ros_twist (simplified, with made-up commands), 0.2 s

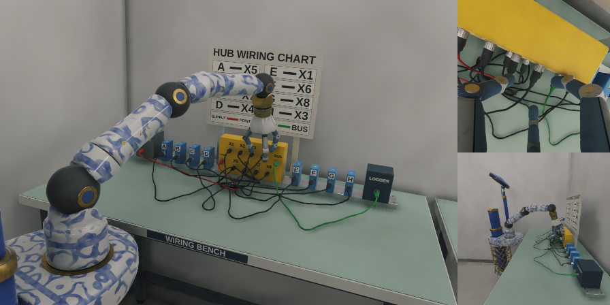R 722 -127 143, 27 5 -96, 14 -99 -1, 64, tips 0 -42 146, 31 21 146, -36 20 146. Base. Camera -421 -707 545, 81 51 -31, 55 -83 6

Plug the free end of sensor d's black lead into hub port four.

twist: {linear: {x: -0.106, y: -0.027, z: 0.146}, angular: {x: 0.00, y: 0.00, z: 0.00}}
gripper: {position: 0.073}
thumb: {thumb_x: 0.000, thumb_y: 0.000, thumb_z: 0.000}
index: {index_x: 0.006, index_y: -0.004, index_z: -0.002}
middle: {middle_x: 0.000, middle_y: 0.000, middle_z: 0.000}
cmd_vel: {linear: {x: 0.001, y: 0.000}, angular: {z: 0.00}}
